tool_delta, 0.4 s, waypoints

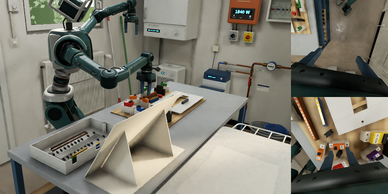R 18 512 1506, -1 100 0, 76 0 -65, 39. L -102 233 2094, 0 100 0, -70 0 72, 110. Base. Camera 624, 1 34 94, 100 -4 0

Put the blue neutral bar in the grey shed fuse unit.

R594475502499501502500 L500500500500500500500 B500500500
